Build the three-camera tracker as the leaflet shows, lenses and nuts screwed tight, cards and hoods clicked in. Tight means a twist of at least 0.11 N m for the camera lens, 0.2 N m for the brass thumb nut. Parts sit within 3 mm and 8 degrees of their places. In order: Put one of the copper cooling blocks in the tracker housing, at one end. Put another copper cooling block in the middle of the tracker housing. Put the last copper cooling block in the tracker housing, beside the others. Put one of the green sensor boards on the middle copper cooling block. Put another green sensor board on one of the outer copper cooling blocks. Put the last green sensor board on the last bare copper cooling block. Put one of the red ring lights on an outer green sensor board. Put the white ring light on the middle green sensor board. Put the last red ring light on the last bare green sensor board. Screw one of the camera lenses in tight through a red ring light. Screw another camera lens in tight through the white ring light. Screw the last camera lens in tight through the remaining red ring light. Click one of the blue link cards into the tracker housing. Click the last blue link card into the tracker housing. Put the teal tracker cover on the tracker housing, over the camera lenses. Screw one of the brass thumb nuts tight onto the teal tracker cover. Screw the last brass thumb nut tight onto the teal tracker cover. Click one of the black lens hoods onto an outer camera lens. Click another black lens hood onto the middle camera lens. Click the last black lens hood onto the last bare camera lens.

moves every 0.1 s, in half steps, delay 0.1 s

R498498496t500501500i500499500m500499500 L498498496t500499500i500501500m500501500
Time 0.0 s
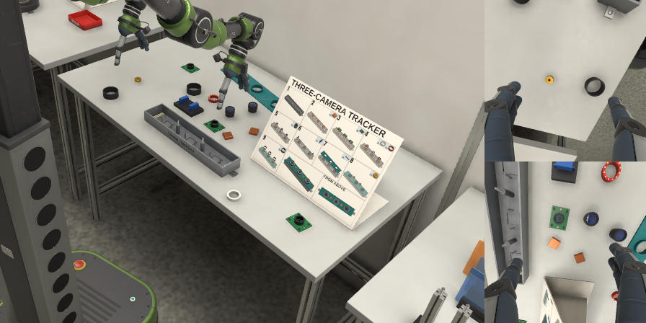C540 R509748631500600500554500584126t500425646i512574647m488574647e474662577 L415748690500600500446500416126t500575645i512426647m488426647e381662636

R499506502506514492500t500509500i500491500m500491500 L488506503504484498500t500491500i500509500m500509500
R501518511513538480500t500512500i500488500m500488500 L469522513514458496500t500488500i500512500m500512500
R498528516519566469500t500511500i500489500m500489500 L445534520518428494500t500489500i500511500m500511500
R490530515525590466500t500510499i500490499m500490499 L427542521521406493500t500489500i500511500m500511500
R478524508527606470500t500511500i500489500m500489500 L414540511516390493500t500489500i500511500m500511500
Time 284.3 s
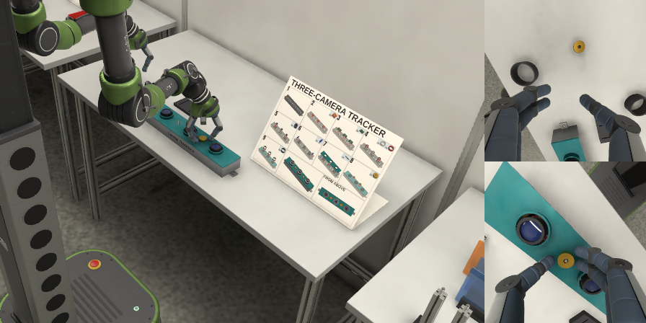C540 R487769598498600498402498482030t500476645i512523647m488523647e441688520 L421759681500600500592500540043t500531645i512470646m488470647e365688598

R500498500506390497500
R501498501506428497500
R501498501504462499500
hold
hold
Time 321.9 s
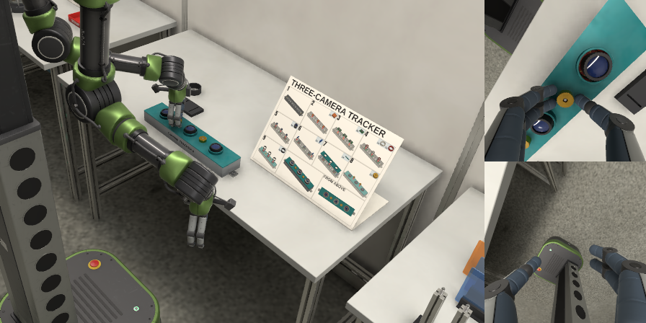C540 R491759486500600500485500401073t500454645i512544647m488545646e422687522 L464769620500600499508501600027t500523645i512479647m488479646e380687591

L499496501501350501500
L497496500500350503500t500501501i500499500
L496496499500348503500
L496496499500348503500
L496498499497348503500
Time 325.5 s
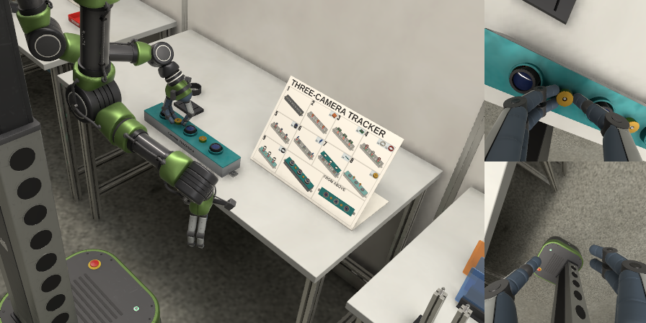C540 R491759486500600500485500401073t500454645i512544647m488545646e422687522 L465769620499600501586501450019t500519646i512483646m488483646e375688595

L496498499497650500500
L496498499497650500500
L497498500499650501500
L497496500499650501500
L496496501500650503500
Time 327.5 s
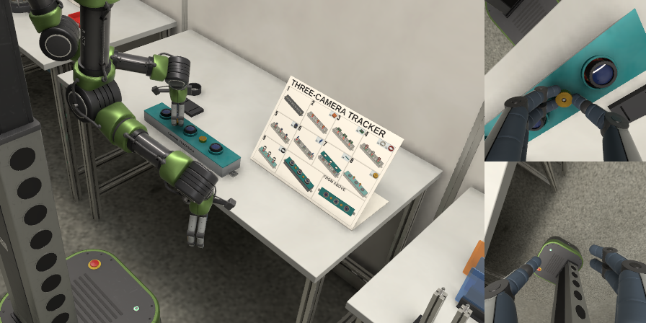C540 R491759486500600500485500401073t500454645i512544647m488545646e422687522 L464769621499600499507502600016t500517645i512485646m488484646e383686592

L501498496501630496500
L500498497501610496500
L500498497501574496500
hold
hold
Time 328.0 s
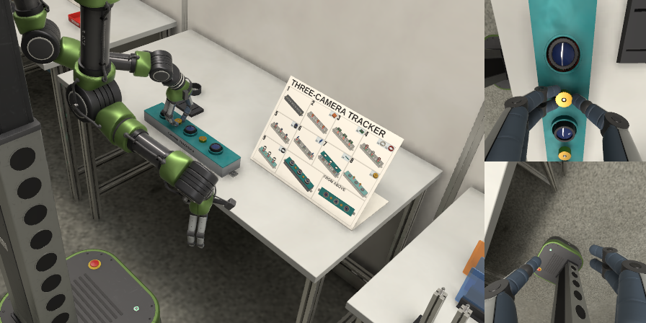C540 R491759486500600500485500401073t500454645i512544647m488545646e422687522 L465769621498600500580501559016t500517645i512485646m488484646e371688591

hold
L499498499500502497500
hold
hold
hold
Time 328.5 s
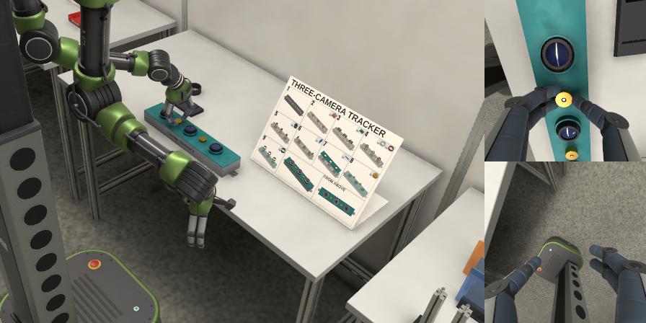C540 R491759486500600500485500401073t500454645i512544647m488545646e422687522 L465769621499600500584500554016t500517645i512485646m488484646e370688591

L499496499499496499500t500490497i500507498m500507498
L497496497500486500500t500499500i500501500m500501500
L497498497500462500500t500501500i500499500m500499500
L499498499500432500500t500502500i500497500m500497500
L499498499500398500500t500503499i500496499m500496499
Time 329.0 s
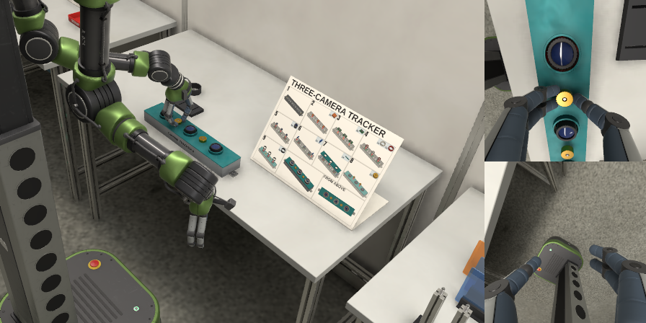C540 R491759486500600500485500401073t500454645i512544647m488545646e422687522 L465769621500600500580500560019t500519646i512483647m488483646e370688591

L497498500501372499500t500503499i500495500m500496500
L499498501503358500500t500504499m500496500
L500498503503352500500t500503500
L500496503503350500500i500498500
L499496501503348500500
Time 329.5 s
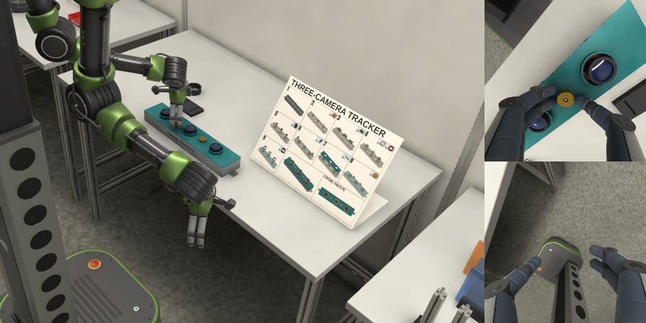C540 R491759486500600500485500401073t500454645i512544647m488545646e422687522 L464769620500600499496501600029t500524645i512478646m488478646e382686591

L497496500501348501500
L497498500500348503500t500500501
L496498499499350501500
L496498499499350501500t500499500
L496498499499350501500
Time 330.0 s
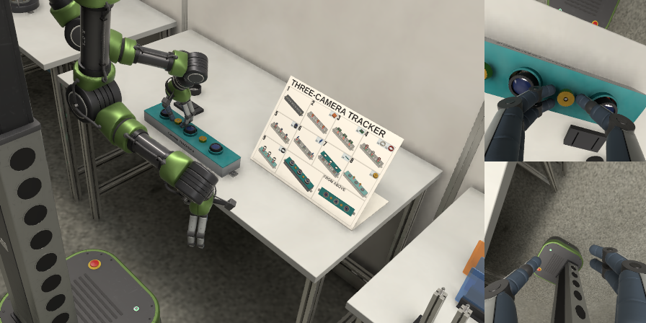C540 R491759486500600500485500401073t500454645i512544647m488545646e422687522 L465769620502600501410501543030t500524646i512477646m488478646e401679596

L496498499497350503500
L496498499497350500500
L497498500497350500500
L497498500497348500500
L497498500497348500500
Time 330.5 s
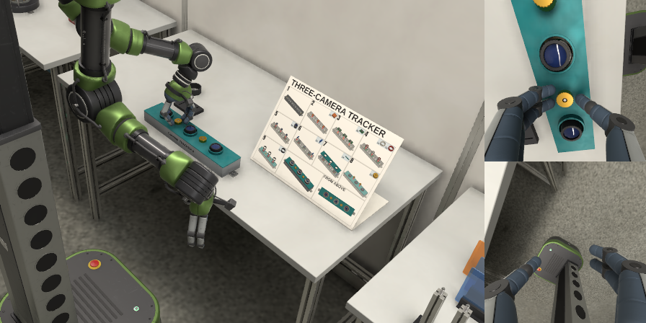C540 R491759486500600500485500401073t500454645i512544647m488545646e422687522 L464769620501600501413501451029t500524645i512477646m488478646e405676603

L499498499499348499500
L499498499499350499500
L499498499499350499500
L499498499497350497500
L499498499499348496500
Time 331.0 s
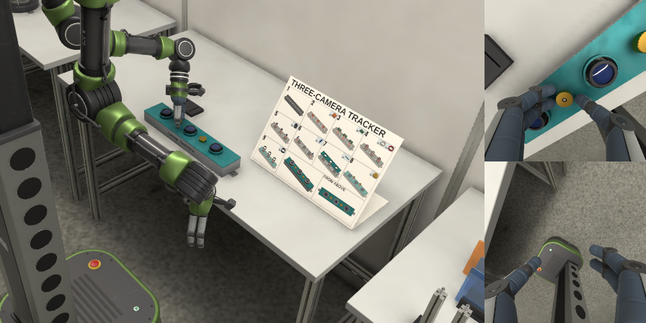C540 R491759486500600500485500401073t500454645i512544647m488545646e422687522 L465769620499600501512501401030t500524645i512477646m488478646e392682603

L499498499500348497500
L499498501501350496500
L499498501501356496500
L500498500501372496500
L501498501501392496500
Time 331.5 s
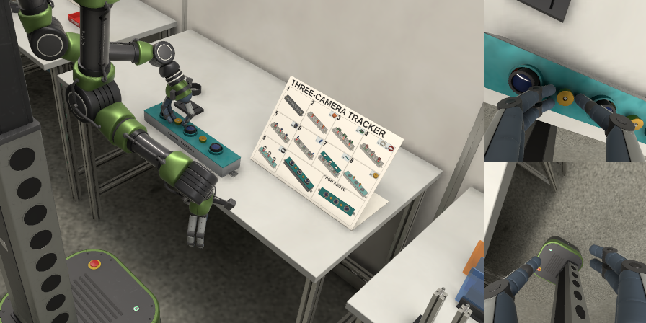C540 R490759486500600500485500401073t500454645i512544647m488545646e422687522 L464769620498600500589502453029t500524645i512477646m488478646e375688595

L503498500503426494500
hold
hold
hold
L497498500
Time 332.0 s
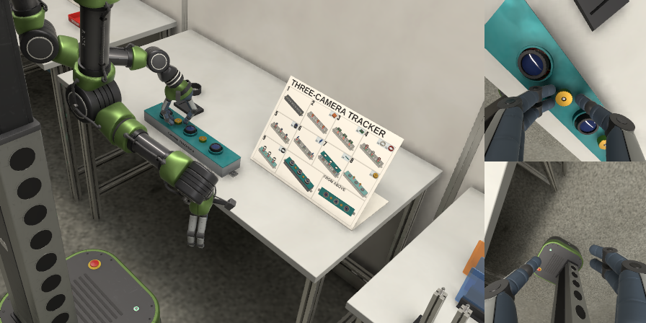C540 R491759486500600500485500401073t500454645i512544647m488545646e422687522 L465769620500600500600500503029t500524645i512477646m488478646e369689592

hold
Lt500496500i500504500m500504500
L499498499500504500500
L499498499500508500500t500496500i500504500
L499498499500512500500t500496500i500504500m500504500
L497500500500528500500t500496500i500504500m500504500
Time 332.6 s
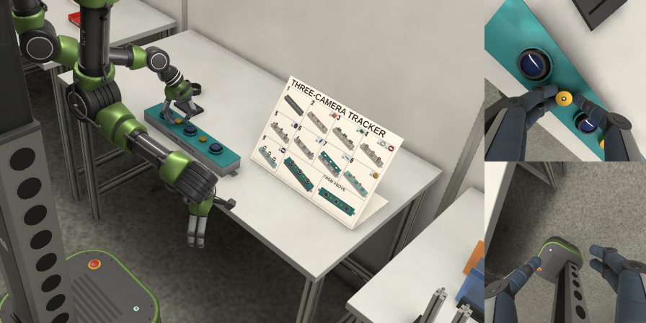C540 R491759486500600500485500401073t500454645i512544647m488545646e422687522 L465769620500600500600500500022t500520645i512481646m488481646e369689592

L497500500501552501500t500501500i500499500
L497500500501584501500t500498499i500502499m500501500
L499500499500612500500t500490497i500507498m500505499
L499498499499634499500t500483493i500511496m500509496
L499498499497644500500t500482493i500512496m500511496
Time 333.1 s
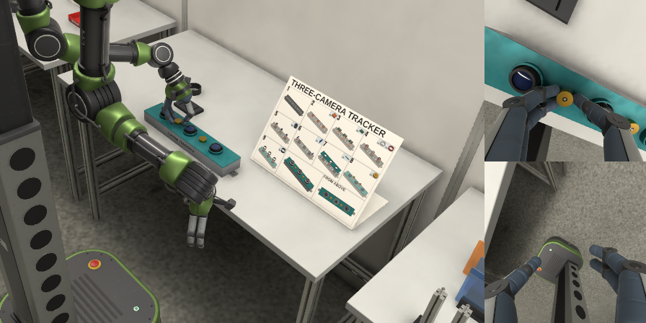C540 R491759486500600500485500401073t500454645i512544647m488545646e422687522 L465769620499600501592501460019t500519645i512483646m488484646e373688594

L499498499497650500500t500483493i500512496m500511496
L497498497497650500500m500511496
L496498499497650500500
L497498500499650501500
L497498500500650503500
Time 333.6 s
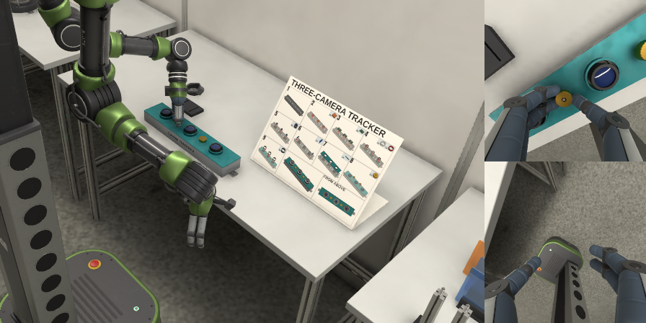C540 R491759486500600500485500401073t500454645i512544647m488545646e422687522 L464769620501600501501501400016t500517645i512484646m488484646e389683602

L497498500500650503500
L497498500500650503500
L499498501500650503500
L499498501501650504500
L499498501503650503500
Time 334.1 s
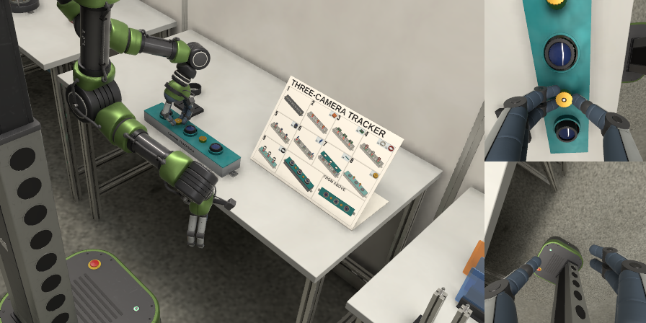C540 R491759486500600500485500401073t500454645i512544647m488545646e422687522 L464769620502600500413501451016t500517645i512484646m488484646e404676604

L499498501503652503500
L499498501503652500500
L500498500503652500500
L500498500503652500500
L500498500503652500500
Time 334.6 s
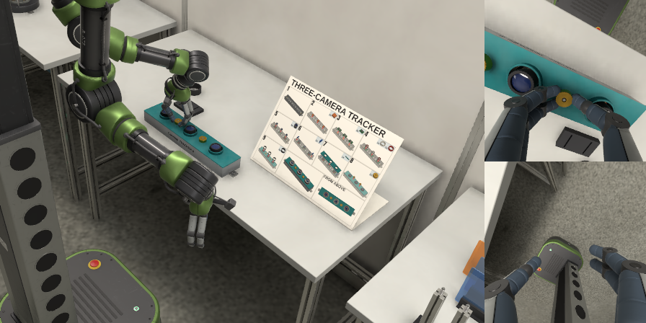C540 R491759486500600500485500401073t500454645i512544647m488545646e422687522 L464769621501600499415501552016t500517645i512484646m488484646e402679597

L500498500504652499500
L501498499504652499500
L501498499504652499500
L501498499503650497500
L500498497503648497500
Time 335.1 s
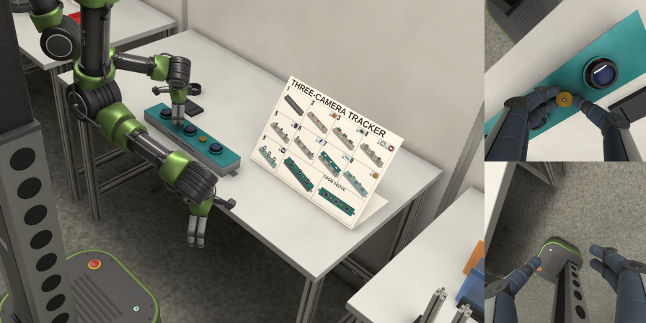C540 R491759486500600500485500401073t500454645i512544647m488545646e422687522 L464769621499600499505502600016t500517645i512484646m488484646e385686592

L500498497501640496500
L500498497503624494500
L500498497503596494500
L499498499501560496500
hold
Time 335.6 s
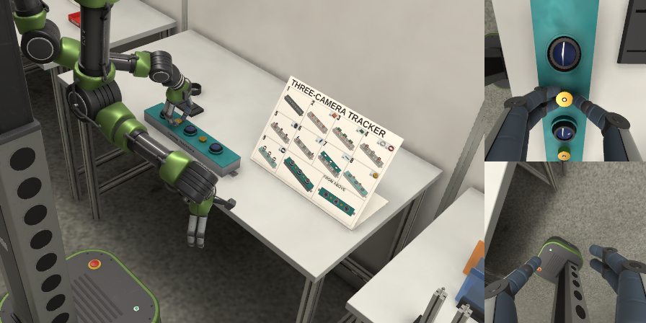C540 R491759486500600500485500401073t500454645i512544647m488545646e422687522 L465769621499600500577501564016t500517645i512484646m488485646e371688591

L499498499500510497500
hold
hold
L499498499499496499500t500486495i500510496m500510496
L497498500500486500500t500494498i500504498m500504498
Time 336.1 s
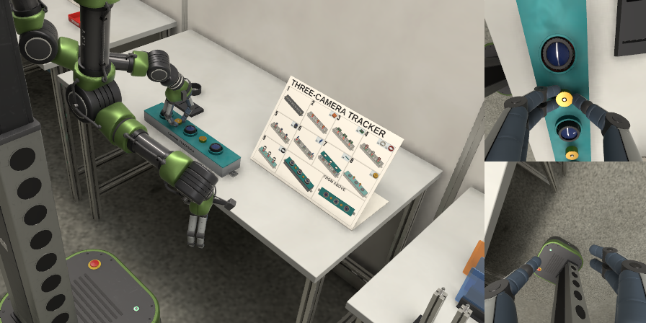C540 R491759486500600500485500401073t500454645i512544647m488545646e422687522 L465770621500600500584500554016t500517645i512484646m488485646e370689591

L497498500500462500500t500501500i500499500m500499500
L497498500500432500500t500502500i500498500m500498500
L496498499500398500500t500503500i500497500m500497500
L497498500500372500500t500503500i500496500m500496500
L496500501503356500500m500497500
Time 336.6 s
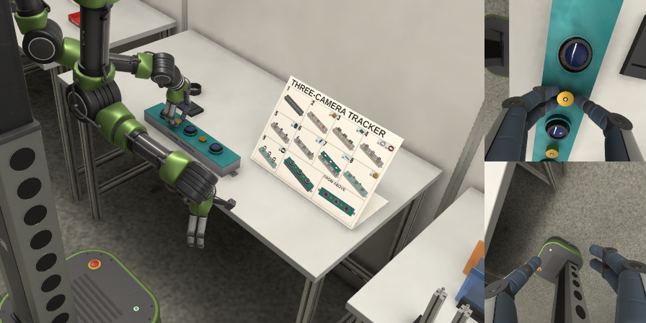C540 R491759486500600500485500401073t500454645i512544647m488545646e422687522 L464769620499600499562501578022t500521645i512482646m488482646e373688591

L499498501503348500500
L499498501503348500500t500501500
L497498500501348501500
L497498500501348501500
L497498500500348503500t500501500
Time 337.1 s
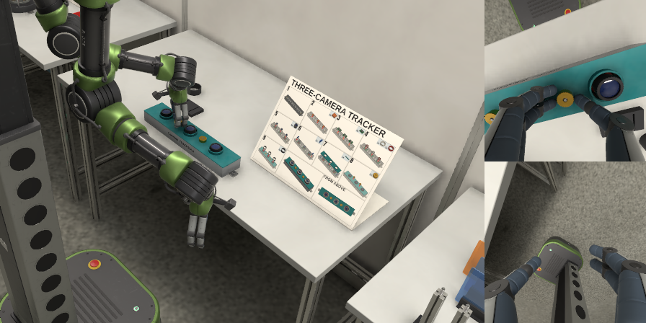C540 R491759486500600500485500401073t500454645i512544647m488545646e422687522 L464769620501600499463501593026t500522645i512479646m488479646e390684592

L497498497500348503500
L497498497499348501500
L496498499499348501500
L497498500499348501500
L497498500499348501500
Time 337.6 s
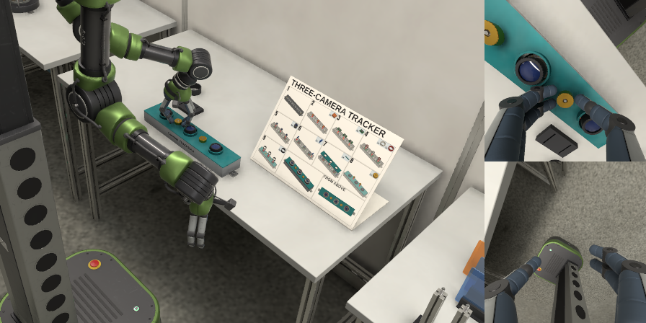C540 R491759486500600500485500401073t500454645i512544647m488545646e422687522 L464769620501600501401501510027t500523644i512479646m488479646e405677599

L499498501497348500500
L499498501497348500500
L497498500497348500500
L499498499499348499500
L499498499499348499500i500499500m500499500
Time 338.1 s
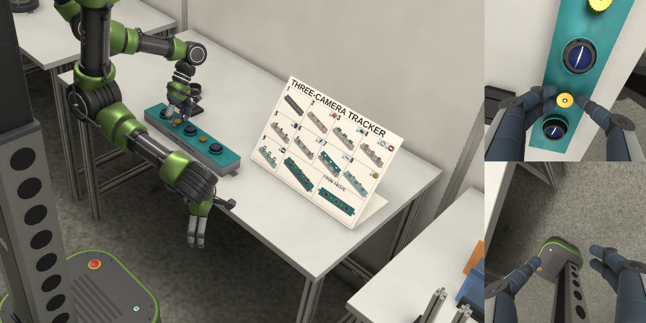C540 R491759486500600500485500401073t500454645i512544647m488545646e422687522 L465769620500600501454501411027t500523645i512479646m488479646e401678605

L499498499499346499500
L499498501499346499500t500500501
L499498501500346497500
L499498501500350497500
L500498500500368494500
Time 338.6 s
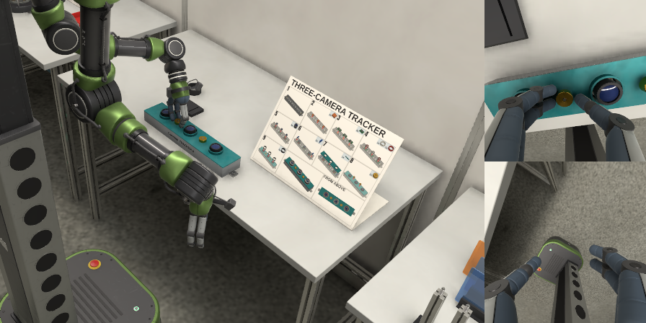C540 R490759486500600500485500401073t500454645i512544647m488545646e422687522 L465769620498600500557501418028t500523645i512479646m488479646e384685600

L500500500501390496500
L500498500501428496500
Lt500500499
Li500499500m500499500
Lt500501500
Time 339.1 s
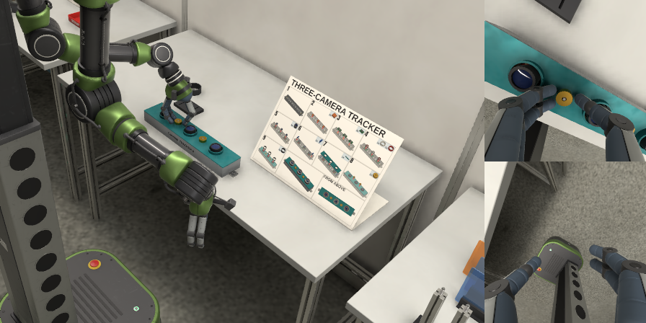C540 R491759486500600500485500401073t500454645i512544647m488545646e422687522 L465769620500600499594500465028t500523645i512478646m488479646e373688594

hold
Li500499501
hold
hold
L497500500
L496500501
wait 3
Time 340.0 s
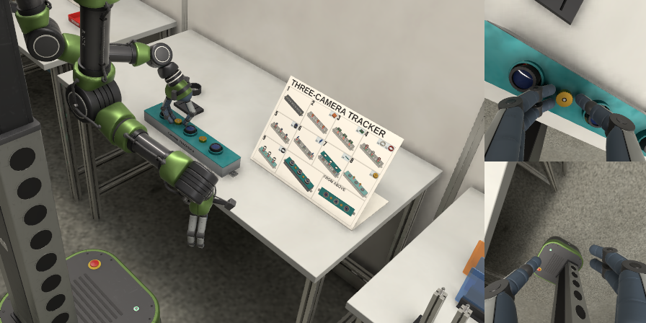C540 R491759486500600500485500401073t500454645i512544647m488545646e422687522 L465769621500600500594500466030t500524645i512477647m488478646e372688594

L499500499500502500500t500496500i500505499m500503500
L499500499500506500500m500504500
L499498499500510500500t500495500i500505500
L499498499500520500500t500496500i500504500m500504500
L499498499500544500500t500496500i500504500m500504500
L497500500500572500500t500501500i500505500m500504500
